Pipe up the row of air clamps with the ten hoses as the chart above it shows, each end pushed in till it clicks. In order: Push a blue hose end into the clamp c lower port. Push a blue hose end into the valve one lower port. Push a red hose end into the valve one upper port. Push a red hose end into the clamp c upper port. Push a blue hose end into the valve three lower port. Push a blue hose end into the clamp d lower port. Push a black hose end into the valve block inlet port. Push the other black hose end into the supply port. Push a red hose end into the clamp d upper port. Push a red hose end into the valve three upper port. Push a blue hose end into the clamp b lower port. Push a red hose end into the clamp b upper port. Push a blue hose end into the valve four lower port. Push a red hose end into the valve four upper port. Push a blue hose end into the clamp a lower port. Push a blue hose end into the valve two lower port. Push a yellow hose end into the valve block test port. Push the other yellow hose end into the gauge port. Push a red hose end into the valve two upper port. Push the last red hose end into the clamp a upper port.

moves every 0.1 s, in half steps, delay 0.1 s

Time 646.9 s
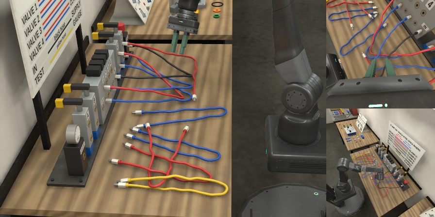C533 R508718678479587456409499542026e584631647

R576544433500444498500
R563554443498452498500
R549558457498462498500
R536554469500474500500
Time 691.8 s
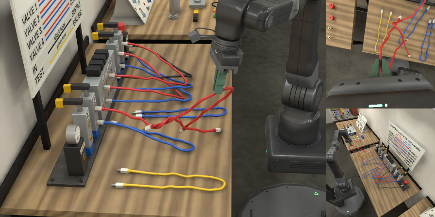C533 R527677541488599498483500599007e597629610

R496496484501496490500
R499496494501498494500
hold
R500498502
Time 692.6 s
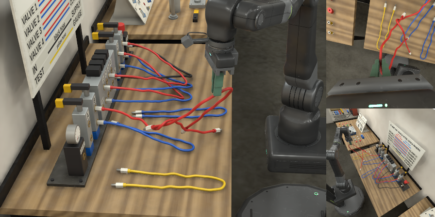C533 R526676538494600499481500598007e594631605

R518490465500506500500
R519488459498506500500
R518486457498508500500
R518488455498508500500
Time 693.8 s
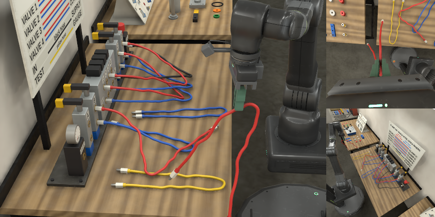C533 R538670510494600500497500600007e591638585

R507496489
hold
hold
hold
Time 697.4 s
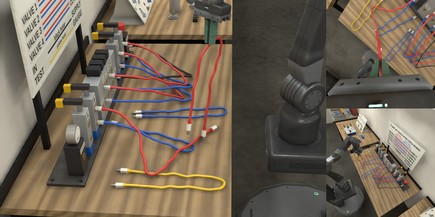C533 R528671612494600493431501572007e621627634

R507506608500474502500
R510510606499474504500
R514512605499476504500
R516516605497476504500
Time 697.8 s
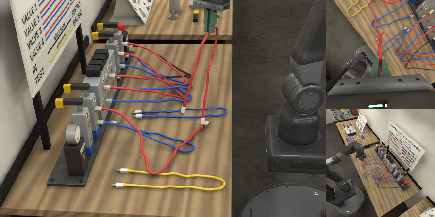C533 R530674634493599489418500558007e626628631

R516516603495478505500
R515518599495478505500
R519520596494478503500
R519520594494478503500
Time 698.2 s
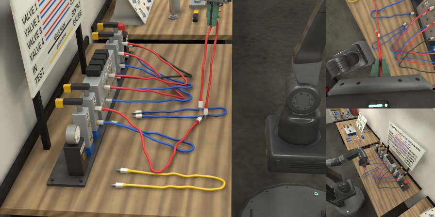C533 R534678656492598483410500543007e622627627

R519520592492480503500
R520522590492480503500
R520524590492480503500
R518530586494482501500
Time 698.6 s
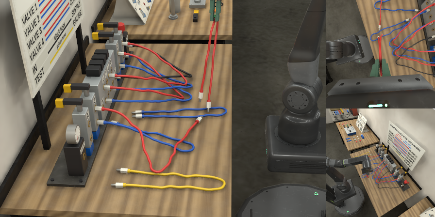C533 R538682675492597476404499529007e612626629

R513538581494484501500
R512546575494486501500
R511552569494490501500
R513560563494494501500
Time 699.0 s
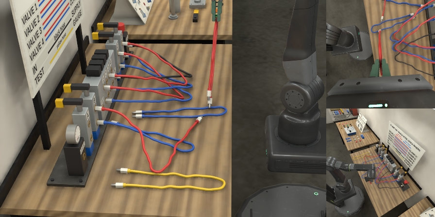C533 R540690690494595471402500519007e604627635

R514566557494496501500
R513568555494496501500
R513568553494496501500
R513568553496496501500
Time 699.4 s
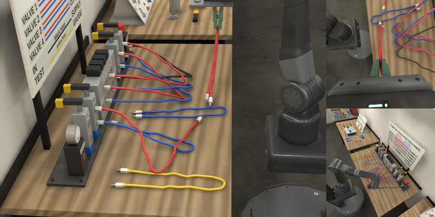C533 R543707704494593465401500516007e594629649

R513566553496498501500
R513566551496498501500
R513568551494498503500
R515568550494496501500
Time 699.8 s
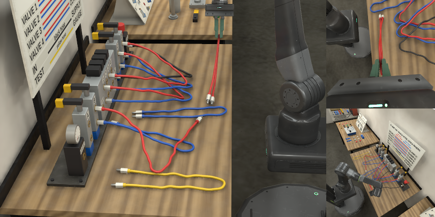C533 R546720714495592462401500514007e589632658

R517568550496496501500
R517570550496496501500
R517568550494498501500
R515568552494498501500
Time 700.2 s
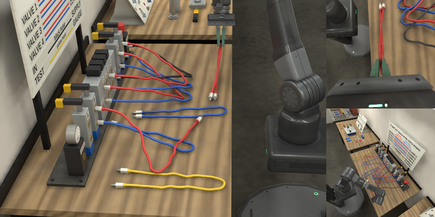C533 R549737727495590457401500511007e582641676

R515566552496496501500
R512562543
R510554531498498500500
R506540517
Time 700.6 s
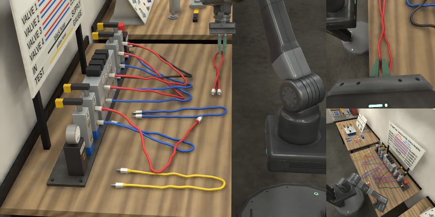C533 R552750737496589454400500509007e578650689

R503526510
R501512504
hold
hold
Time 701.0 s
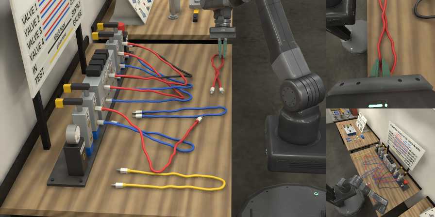C533 R552754738496588453400500509007e577652691

R500500500500500500515
hold
hold
R502500498
R501496496
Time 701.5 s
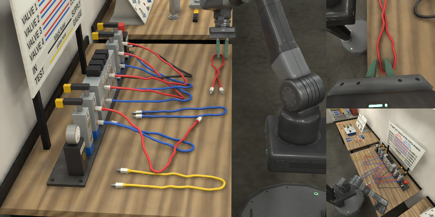C533 R552754739496588453400500509022e577652691

R502486498
R500470498502500500504
R497450494502502500500
R490434489500504500500
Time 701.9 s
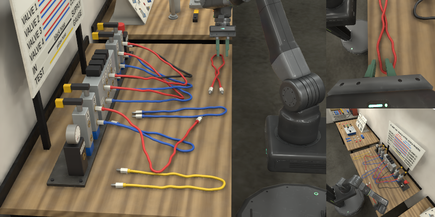C533 R552750739496589454400500509026e578650689

R480422474498510500500
R468414460500516500500
R457412451500522500500
R450418446500524500500
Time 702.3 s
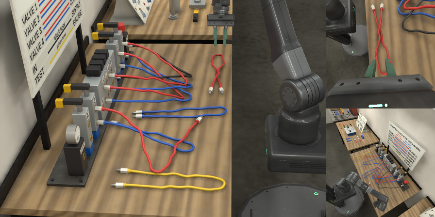C533 R546733732492589455402500518026e581642678

R444430441498528502500
R437442434498532502500
R430462427498536500500
R425478423498538500500
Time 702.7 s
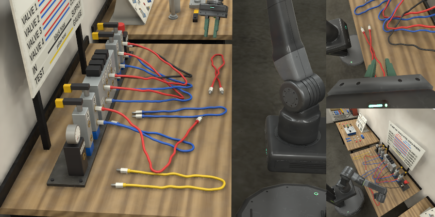C533 R536720721483588457407500536026e583637668

R424490417498538500500
R424494415500538502500
R422496416500540502500
R423496420500540502500
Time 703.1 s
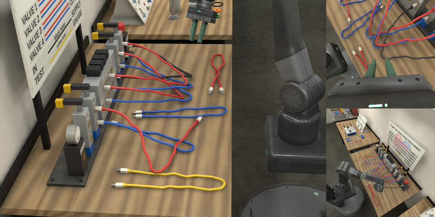C533 R519717704472588462420500561026e586632655

R425496423498538502500
R429496425498538502500
R427496425500540500500
R425496421500540500500
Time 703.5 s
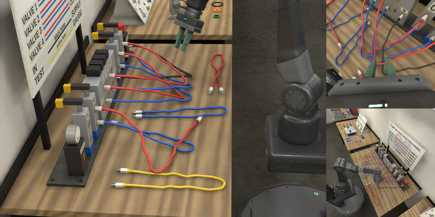C533 R501717685460588473444500583026e589629643

R425498419500538502500
R428500417500538502500
R432500416500538502500
R434500416500540502500
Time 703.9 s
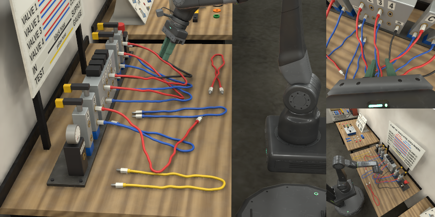C533 R485717668454588486470500596026e588629636

R432500416500540502500
R428502415500538502500
R428504417498538502500
R428510419498538502500
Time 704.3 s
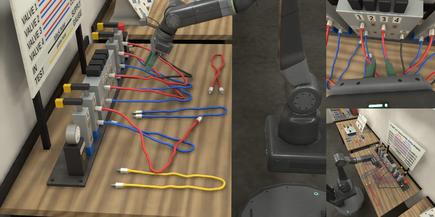C533 R472717652452588498495500600026e584630632

R433522422500538502500
R437534426500538502500
R442548431498534502500
R448560440498530502500
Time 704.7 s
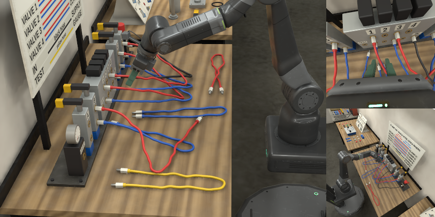C533 R456723633453587513526500596026e566636622

R457558453500524502500
R465548464500518502500
R474536475498510500500
R481530480496504501500
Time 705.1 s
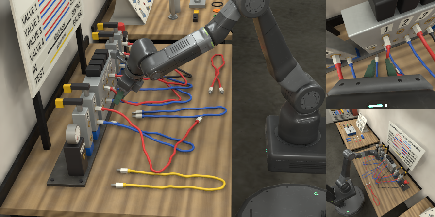C533 R448733624456587522543499590029e555642616

R488522487
R493514495
R500496502498500500500
hold
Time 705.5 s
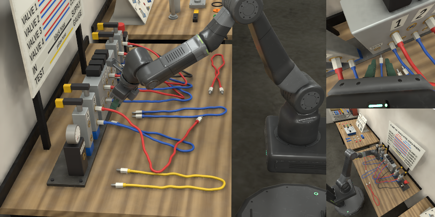C533 R445737622456587522544500590026e553644615

hold
hold
hold
hold
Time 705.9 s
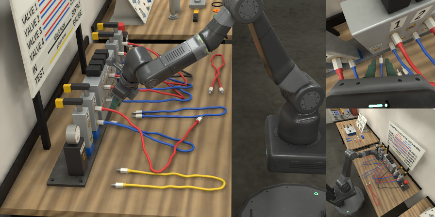C533 R445736622456587522544500590026e553644615

R504498501
hold
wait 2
R502508502500502502500
R502520502
